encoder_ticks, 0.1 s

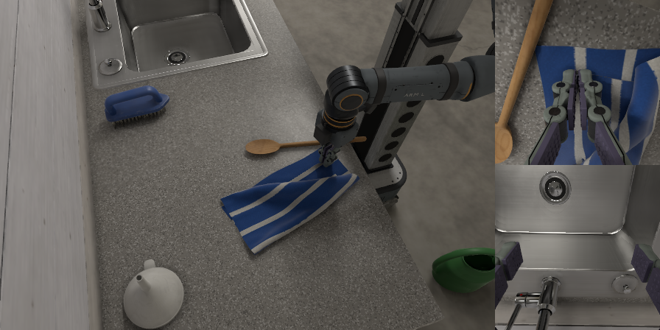R joints 51 0 56 0 -107 0, 641 -216 160, 0 0 -100, 0 100 0, 106. L joints -12 45 106 44 -90 29, 375 382 21, -1 0 -100, -31 95 0, 2. Torso joints 876. Camera 692 818 765, -15 -53 -84, -96 28 0
2630,2048,2682,2048,832,2048,106,1908,2556,3260,2544,1025,2383,2,876

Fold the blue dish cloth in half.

2630,2048,2682,2048,833,2048,106,1916,2560,3265,2548,1006,2387,0,876
